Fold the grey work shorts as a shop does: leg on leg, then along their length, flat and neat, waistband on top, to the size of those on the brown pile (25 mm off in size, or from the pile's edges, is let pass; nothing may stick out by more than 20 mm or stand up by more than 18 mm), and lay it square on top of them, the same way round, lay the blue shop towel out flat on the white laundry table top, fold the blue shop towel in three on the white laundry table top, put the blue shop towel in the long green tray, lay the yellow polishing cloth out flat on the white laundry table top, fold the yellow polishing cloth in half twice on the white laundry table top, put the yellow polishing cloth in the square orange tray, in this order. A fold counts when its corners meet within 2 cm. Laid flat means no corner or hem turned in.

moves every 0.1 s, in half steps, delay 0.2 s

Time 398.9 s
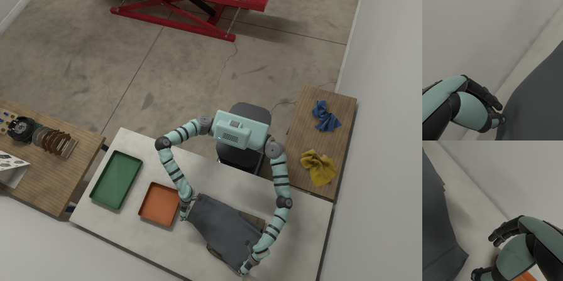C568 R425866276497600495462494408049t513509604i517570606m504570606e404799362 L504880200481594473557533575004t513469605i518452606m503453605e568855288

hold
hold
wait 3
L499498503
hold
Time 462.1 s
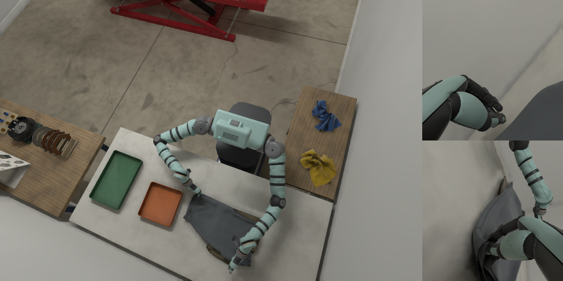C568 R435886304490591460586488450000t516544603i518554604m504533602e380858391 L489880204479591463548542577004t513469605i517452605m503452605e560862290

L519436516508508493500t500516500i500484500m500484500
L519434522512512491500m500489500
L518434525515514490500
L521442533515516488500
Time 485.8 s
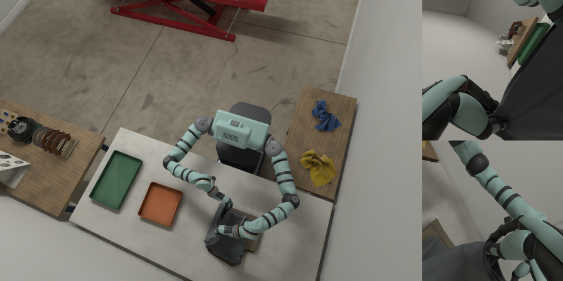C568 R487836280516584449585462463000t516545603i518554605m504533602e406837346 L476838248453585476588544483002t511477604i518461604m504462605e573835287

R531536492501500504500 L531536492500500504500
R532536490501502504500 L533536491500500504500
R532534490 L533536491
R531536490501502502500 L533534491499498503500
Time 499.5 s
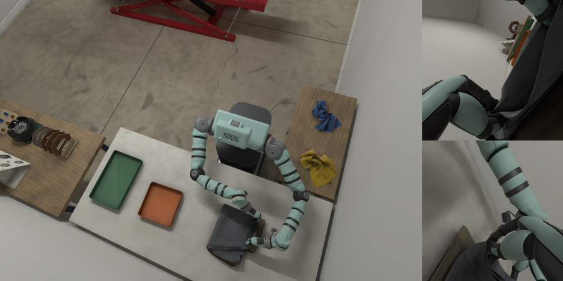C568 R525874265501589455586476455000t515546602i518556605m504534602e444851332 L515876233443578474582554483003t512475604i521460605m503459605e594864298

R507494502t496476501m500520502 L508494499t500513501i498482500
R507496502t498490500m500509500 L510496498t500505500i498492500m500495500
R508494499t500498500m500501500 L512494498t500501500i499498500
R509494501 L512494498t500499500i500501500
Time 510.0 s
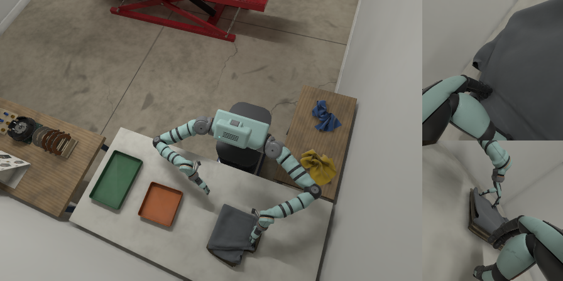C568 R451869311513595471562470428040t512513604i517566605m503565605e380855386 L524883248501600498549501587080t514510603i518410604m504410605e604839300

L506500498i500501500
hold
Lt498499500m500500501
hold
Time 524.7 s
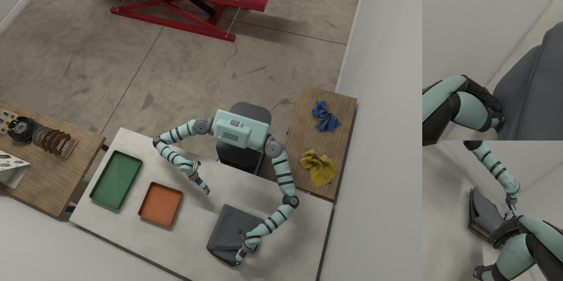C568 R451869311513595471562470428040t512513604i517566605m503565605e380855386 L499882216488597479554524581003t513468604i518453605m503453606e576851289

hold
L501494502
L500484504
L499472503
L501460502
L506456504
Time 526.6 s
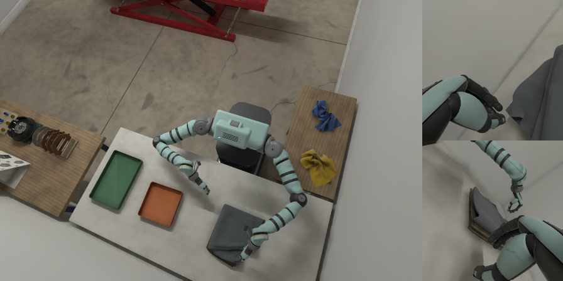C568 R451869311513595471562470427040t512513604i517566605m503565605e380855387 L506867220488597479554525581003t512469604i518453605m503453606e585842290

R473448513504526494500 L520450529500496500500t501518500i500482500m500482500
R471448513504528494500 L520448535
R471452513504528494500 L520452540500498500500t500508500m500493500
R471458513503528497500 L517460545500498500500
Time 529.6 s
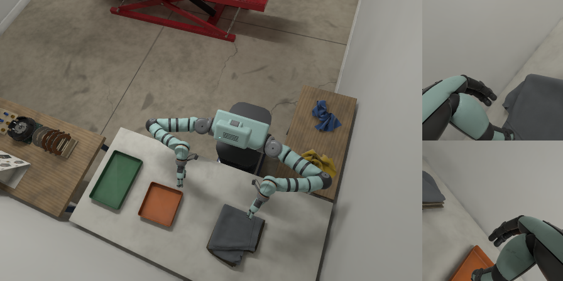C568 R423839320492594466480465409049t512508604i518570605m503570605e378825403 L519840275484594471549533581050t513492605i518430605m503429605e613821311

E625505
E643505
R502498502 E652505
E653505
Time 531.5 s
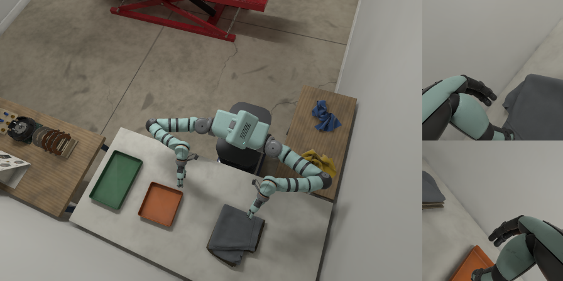C568 R423839319492594466480465409049t512508604i518570605m503570605e378825403 L519840275484595471549533581050t513492605i518430605m503429605e613821311

R504450507498500501500e506462503 L503448505e495472498
R502454504e505464502 L501454502e495470498
R500458500e506460503 L500458500e496464502
R498456501e507458505 L501456502e497462504
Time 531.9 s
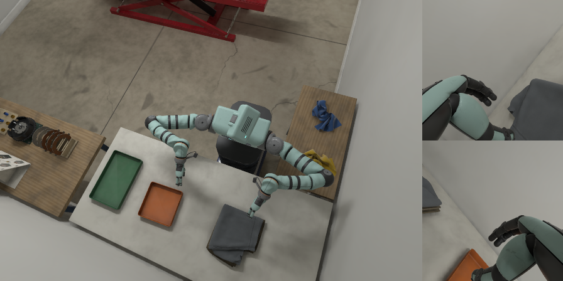C568 R424830320491593465480464409049t512508604i518570605m503570605e379817404 L520830276483594470549534580050t513492605i518430605m503429605e613814313

R501458502e507458505 L499458503e497462504
R501460502e506462503 L499460503e495464503
R500464500e505468502 L500464500e496470502
R500464500e505468502 L500464500e496472502
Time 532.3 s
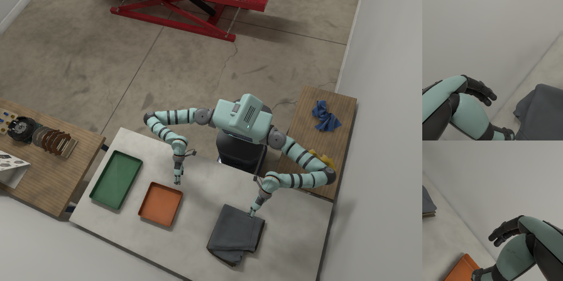C568 R424820320491593465480464409049t512508604i518570605m503570605e381807406 L520821276483594470549534580050t513492605i518430605m503429605e613805314

R501464502e505466502 L500464500e496470502
R501460502e505464502 L501462502e495468503
R498464501502500499500e505468502 L501464502500500500500e496472500
R498474501e505472502 L500472500e496474502
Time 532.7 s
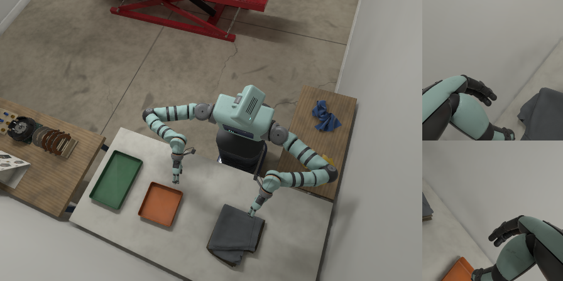C568 R424813320491593465480464409049t512508604i518570605m503570605e382799407 L520813275484594471549534580050t513492605i518430605m503429605e612798315

R499480498e505476502 L499480498e496478500
R500492500 L499494498502500499500
R500500500
hold
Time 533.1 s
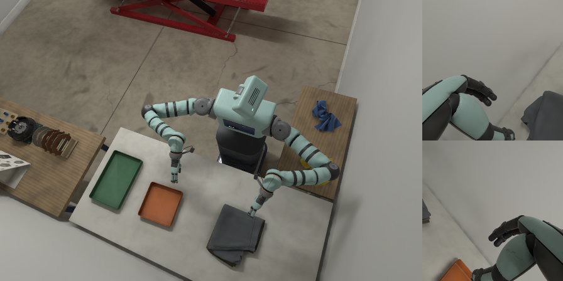C568 R423807319492594466480465408049t512508604i518570605m503570605e383792408 L520807275484594471549534580050t513492605i518430605m503429605e612791316

R501494502
hold
B499499500
B492495503
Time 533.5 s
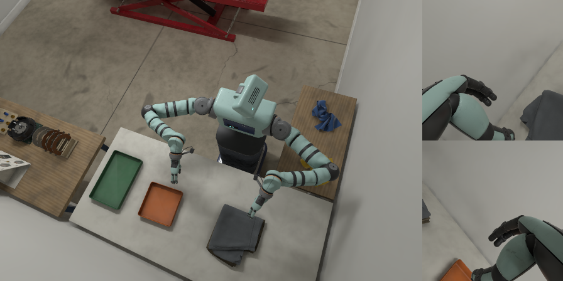C568 R423807319492594466480465408049t512508604i518570605m503570605e383792408 L519808274484595472549532581050t513492605i518430605m503429605e612791316

B480487509
B469479515
B461474518
B458472519
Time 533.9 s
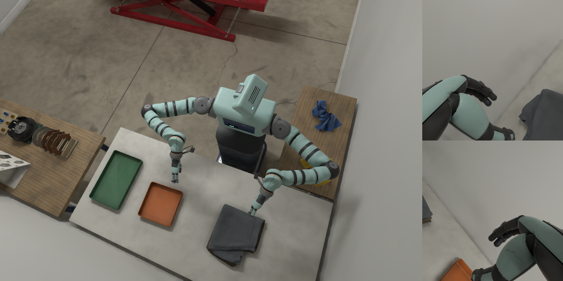C568 R424808321492594467481466408049t512508604i518570605m503570605e382792411 L521809277484595472548532582050t513492605i518430605m503429605e612791322

B460473518
L499502494500500500500 B468479515
B481487509
B494495504
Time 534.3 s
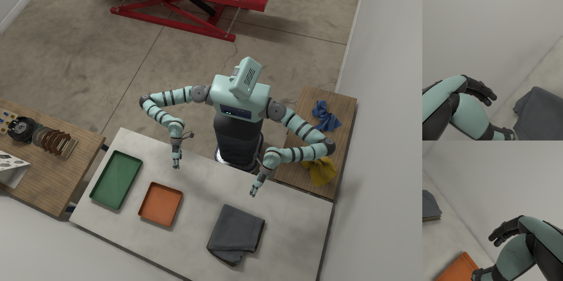C568 R424806341494593465486464408049t512508604i518570605m503570605e378792425 L523806303486594470544533584050t513492605i518430605m503429605e612791348

B499501506
B499503512
B498503519
B496504526
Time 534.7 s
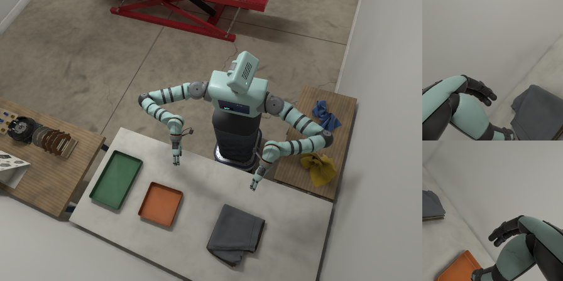C568 R425807342495594466488465407049t512508604i518570605m503570605e377792426 L525808307487594470542533585050t513492605i518430605m503429605e613792356

B495505533
B495506540
B494507547
B493508552
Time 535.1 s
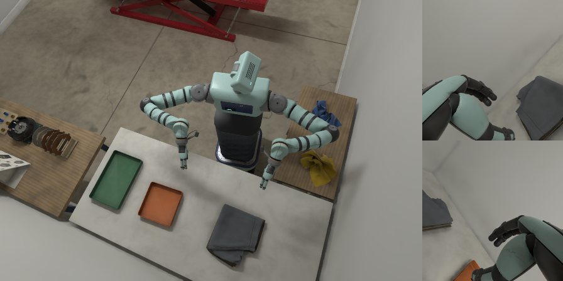C568 R435807337498594465495465406049t512508604i518570605m503570605e381792418 L538807310489594469535533588050t513492605i518430605m503429605e622791366

B492508557
B491509562
B490510567
B490510571
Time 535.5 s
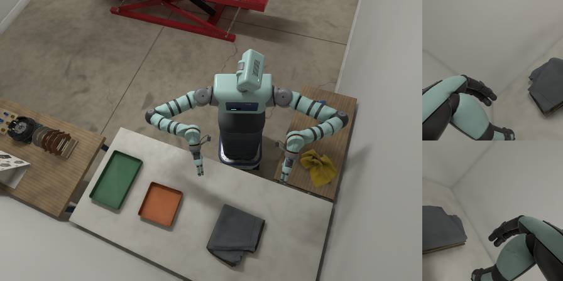C568 R458807328503594466510465407049t512508604i518570605m503570605e391792399 L563808317494594468520533592050t513492605i518430605m503429605e637791386

B490511574
L500498500 B489511577
B488511580
B488512581
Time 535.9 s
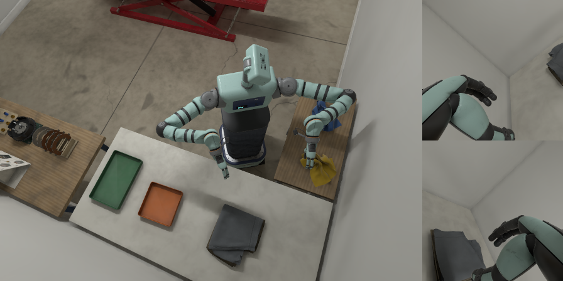C568 R490807323511594467530465411049t512508604i518570605m503570605e409792377 L595807335501594467500533594050t513492605i518430605m503429605e652791418

B488512581
B488511582
B489511581
B489512580
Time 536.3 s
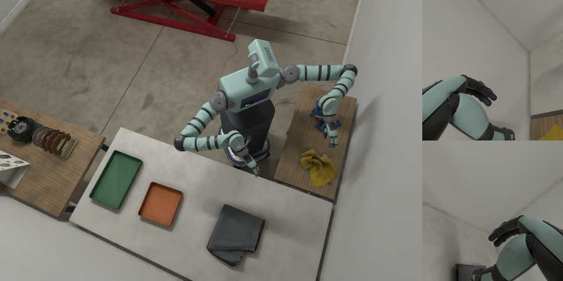C568 R527807325519594471552465422049t512508604i518570605m503570605e435792358 L626807364509594468476533591050t513492605i518430605m503429605e661791458

B488512579
B489511577
B490510573
B490510569
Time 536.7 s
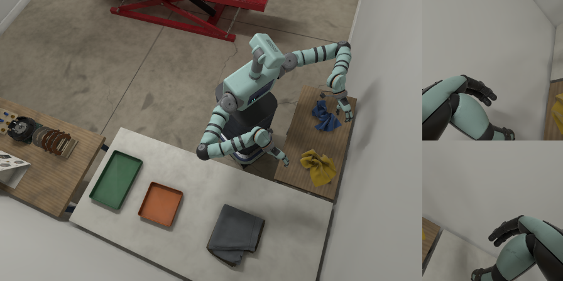C568 R563807336525594476569465437049t512508604i518570605m503570605e465792346 L649808398517594472454533583050t513492605i518430605m503429605e659791499

B490510566
B491509562
B492508556
B493507550
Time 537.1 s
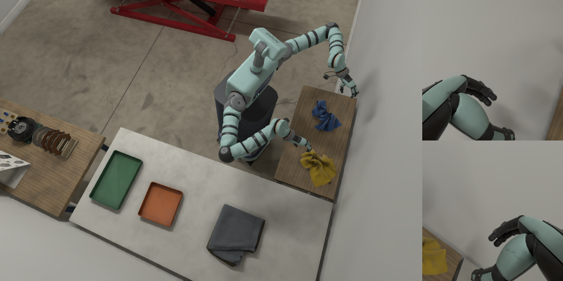C568 R590807354530594482581465454049t512508604i518570605m503570605e494792341 L661807433523594476437533571050t513492605i518430605m503429605e649791533

B494506544
B495506538
B496505532
B496504525
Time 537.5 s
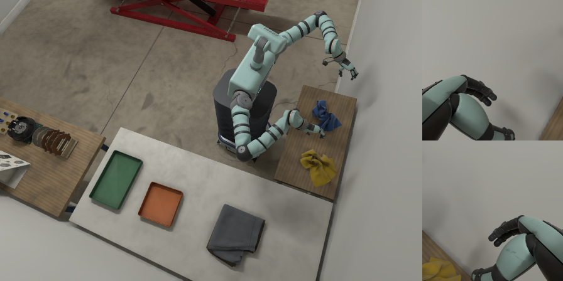C568 R608807370532594487588465467049t512508604i518570605m503570605e514792342 L665807459526594480427533560050t513492605i518430605m503429605e637791556

B497503518
B499501511
hold
hold
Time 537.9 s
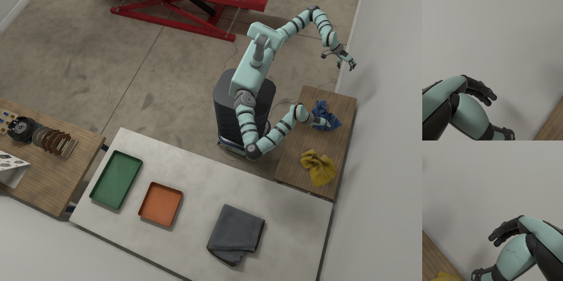C568 R616807379533594490590465474049t512508604i518570605m503570605e525792344 L665807473528594482422533554050t513492605i518430605m503429605e630791567

hold
hold
hold
E498500
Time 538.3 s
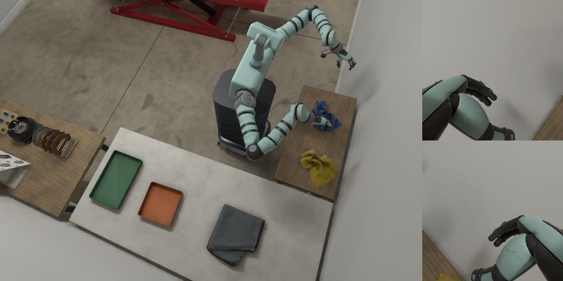C568 R616807379533594490590465475049t512508604i518570605m503570605e526792344 L665808473528594483422533553050t513492605i518430605m503429605e629791568

E484501
E459504
E428507
E398511
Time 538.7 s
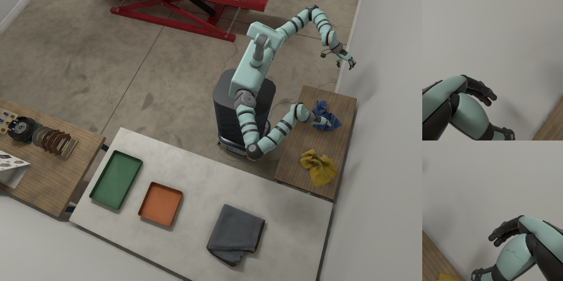C568 R616807380533594490590465475049t512508604i518570605m503570605e526792344 L665807474528594482422533553050t513492605i518430605m503429605e629791568

E373513
E356515
E347516
E348516
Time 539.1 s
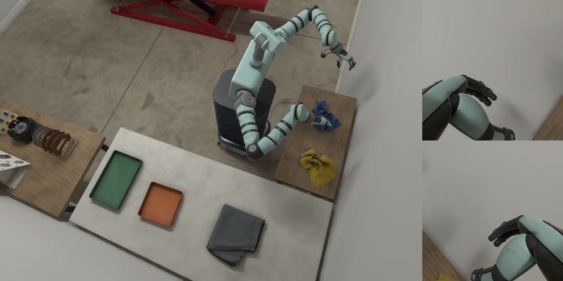C568 R616807380533594490590465475049t512508604i518570605m503570605e526792344 L665807474528594482422533553050t513492605i518430605m503429605e629791568

E357515
E375513
E402510
E434507
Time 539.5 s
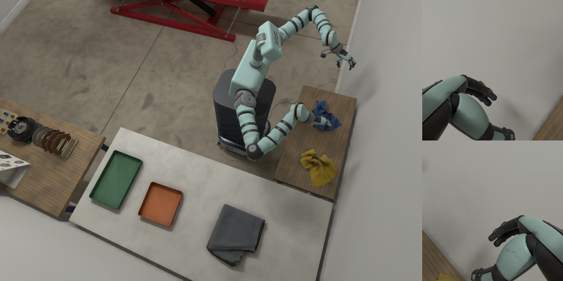C568 R616807380533594490590465475049t512508604i518570605m503570605e526792344 L665807474528594482422533553050t513492605i518430605m503429605e629791568

hold
hold
hold
hold
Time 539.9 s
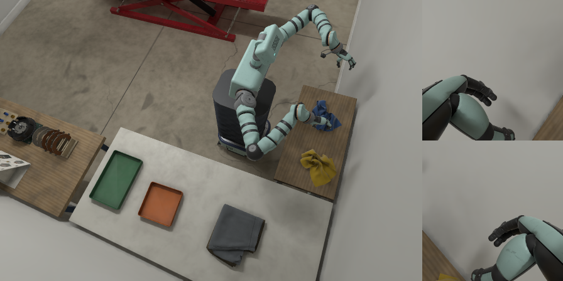C568 R616807380533594490590465475049t512508604i518570605m503570605e526792344 L665807474528594482422533553050t513492605i518430605m503429605e629791568

hold
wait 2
R503514512501506502500t500506500i500495500m500495500 L500506500t500495500i500505500m500505500
R510532522502514504500 L501514502501500502500
R519546533502520505500t500506500i500495500 L505524502502500504500t500495500i500505500m500505500
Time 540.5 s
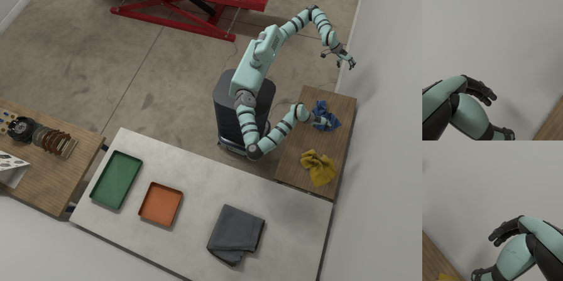C568 R616807380533594490590465475049t512508604i518570605m503570605e526792344 L665807474528594482422533553050t513492605i518430605m503429605e629791568

R525558541503524507500t501504500i500498500m500499500 L508530503502500504500t500499500i500501500m500501500
R525564546503526507500t501513498i500492499m500496500 L510530502503500503500t500491499i500506499m500503499
R525562546503526507500t500502500i500498500m500499500 L510528502503500503500t500499500i500502500m500502500
R525562546505526506500t501510499i500492499m500496500 L510530502502500504500t500494500i500504500m500503500
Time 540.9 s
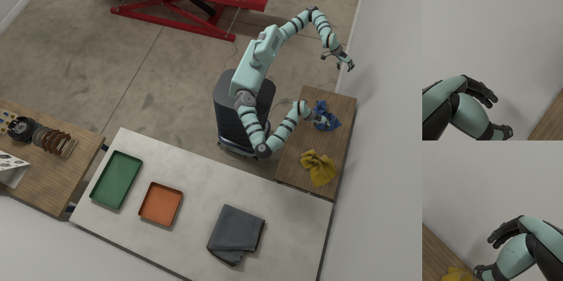C568 R620818386528595488587470461038t512515604i517565605m503565605e539796346 L667813474526595484421531553040t513488605i518435605m503435605e629794568

R524562544505526506500t500494501i500503500m500500501 L511532500502500504500t500501500i500499500m500500501
R526566543503526507500 L513534499502500504500t500501500
R526570543503526507500m500501500 L515534500503500503500i500498500m500499500
R523568542505526506500 L516534502503500503500
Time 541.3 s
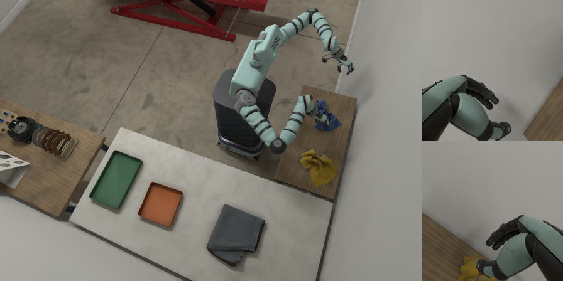C568 R626833396519597486579476444026t513522604i517559605m504562605e557801354 L670820474523596485420527554032t513483604i518438605m503437605e630797567

R522566539507524506500 L516534502502500504500
R521566537507524506500 L517534503502500504500
R522564534506524504500 L518534501504500505500
R524564533506522504500 L521536502504500505500
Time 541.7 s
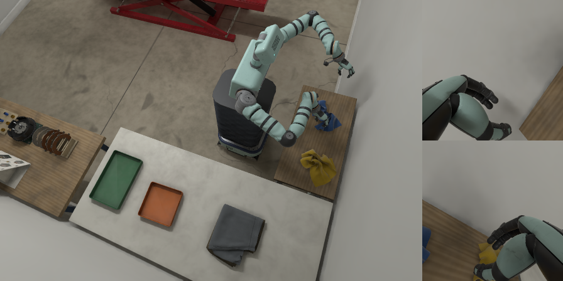C568 R633849406511599487567483428036t513515604i518564605m503563605e572806365 L674829474520597488420524555035t513485604i518437605m503436605e631801566

R524564533508522503500 L523536503502500504500
R525564537508522503500 L525536502503500503500
R523562538508520503500 L524534500503500503500
R518550529505516502500 L518526501502500504500
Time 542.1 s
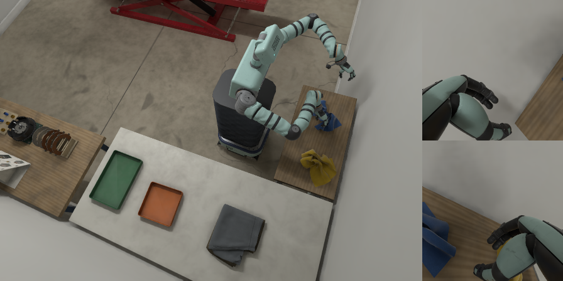C568 R638864414505599490553489416036t513515604i518564605m503563605e581813378 L679838475517598490419519555036t513485604i518437605m503436605e632805565

R511534519504512500500 L512516501
R502516510 L504506500502498499500
hold
hold
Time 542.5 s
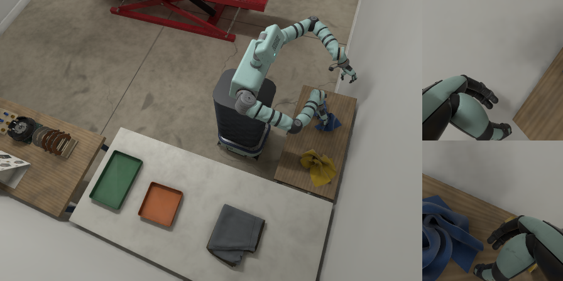C568 R643876421501600494542494409036t513515604i518564605m503563605e585820389 L684845475514599491419516556036t513485604i518437605m503436605e633809563

R497496499500500500500
hold
hold
hold
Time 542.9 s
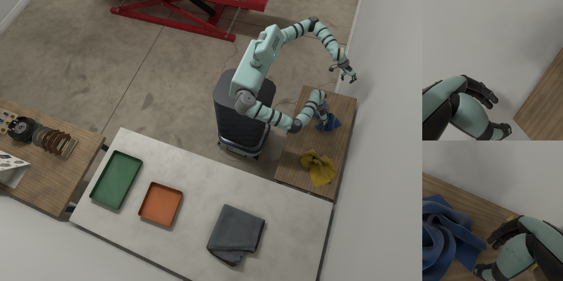C568 R643877421502600494542494409036t513515604i518564605m503563605e585821389 L684845475514599492418516555036t513485604i518437605m503436605e633809562

hold
hold
L497496497
hold
hold
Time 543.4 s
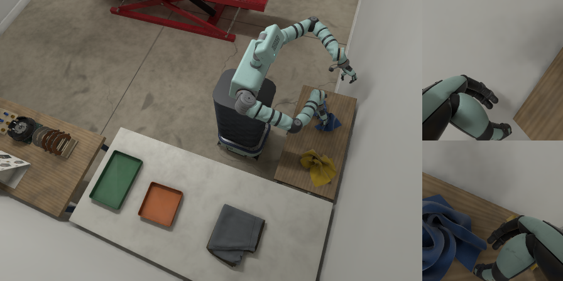C568 R644876421501600494542494409036t513515604i518564605m503563605e585821389 L684845475514599492418516555036t513485604i518437605m503436605e633809562

R499510498 L497496499
R501526497
R499536498
R497540497
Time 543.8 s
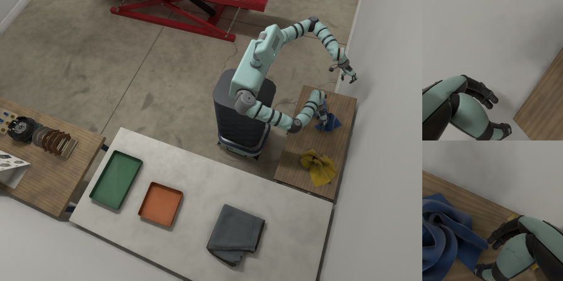C568 R644879421501600494542494409036t513515604i517564605m503563605e585822390 L684845475514599492418516555036t513485604i518437605m503436605e633809562

R497536497
R497528499
R498520501 L497496499
R498514501
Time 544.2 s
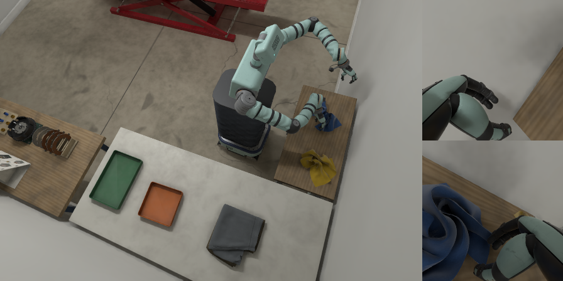C568 R644887421501600494542494409036t513515604i517564605m503563605e584827391 L684845475514599492418516555036t513485604i518437605m503436605e633809562

R496510500
R497504499
R497500499
hold
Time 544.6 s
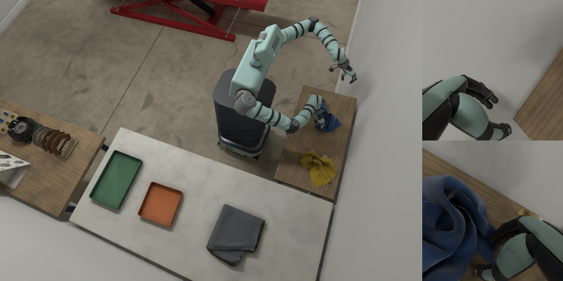C568 R644891421501600494542494409036t513515604i517564605m503563605e584829393 L684845475514599492418516555036t513485604i518437605m503436605e633809562

hold
Rt500503500i500498500m500498500
Rt500505500i500496500m500495500
hold
Rt500505500i500496500m500495500
Rt500505500i500496500m500495500
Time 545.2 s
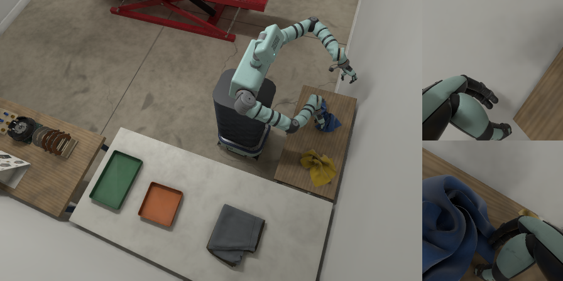C568 R644891421501600494542494409033t513516604i517562605m504561605e584829393 L684845475514599492418516555036t513485604i518437605m503436605e633809562

Rm500495500
Rt500505500i500496500m500495500
Rt500506500m500495500
Rt500506500i500496500m500495500
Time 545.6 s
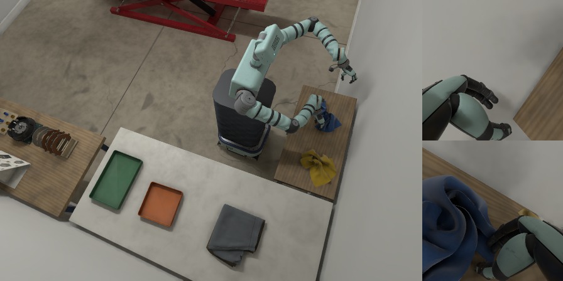C568 R644891421501600494542494409025t513519605i517557605m504555605e584829393 L684845475514599492418516555036t513485604i518437605m503436605e633809562

Rt500507499i500496500m500495500
Rt500507499m500495500
Rt500506500i500496501m500495500
Rt500505500i500496500m500495500
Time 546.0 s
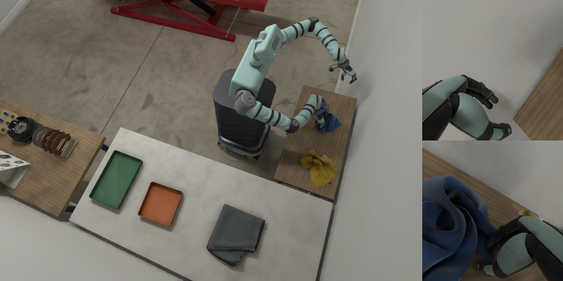C568 R644891421501600494542494409016t512523605i517553605m504549605e584829393 L684845475514599492418516555036t513485604i518437605m503436605e633809562

Rt500505500i500495500m500495500
Rt500507500i500494500m500495500
Rt500506500i500495500m500495500
Rt500507499i500494499
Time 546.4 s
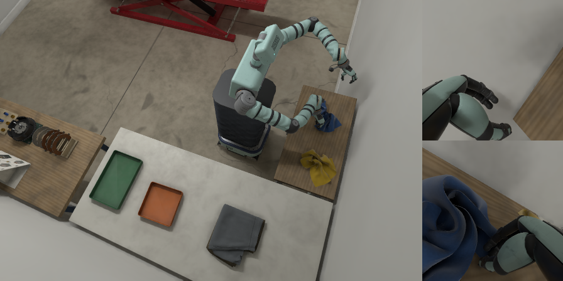C568 R644891421502600494542494409005t512528605i517548605m504543605e584829393 L684845475514599492418516555036t513485604i518437605m503436605e633809562

Rt500508499i500494498
Ri500495499
Rt500507499
Rt500507499i500499500
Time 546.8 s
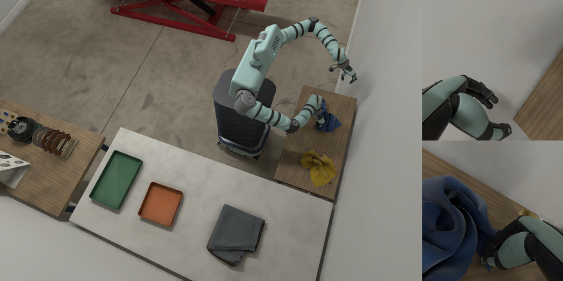C568 R644891421502600494542494409000t512533605i518542605m503539606e584829393 L684845475514599492418516555036t513485604i518437605m503436605e633809562

R497498497t502517494i499492497m500495497
R495488494500498500500t504529486i498483491m501491494
R496476491500494500500t506538478i497476486m502488492
R495470494500492500500t506534480
